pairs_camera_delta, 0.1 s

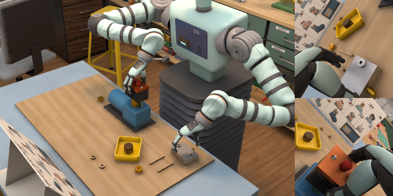R -44 -37 1487, 0 85 53, -78 33 -53, 52, tips 12 6 105, 18 70 105, 3 71 105. L 142 174 1372, 0 83 55, 95 -17 25, 77, tips 12 5 105, 18 -85 105, 3 -84 105. Base. Camera 1767, 1 -83 -55

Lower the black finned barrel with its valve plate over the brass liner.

R: position x=+1 y=+2 z=+1 grip=-15 thumb thumb_x=+4 thumb_y=+39 thumb_z=-10 index index_x=-1 index_y=-25 index_z=-6 middle middle_x=+1 middle_y=-14 middle_z=-4 | L: position x=+1 y=+0 z=+0 grip=-1 thumb thumb_x=+0 thumb_y=+0 thumb_z=+0 middle middle_x=+0 middle_y=+0 middle_z=+0 | base forward=+0 left=+0 turn_left=+0.0
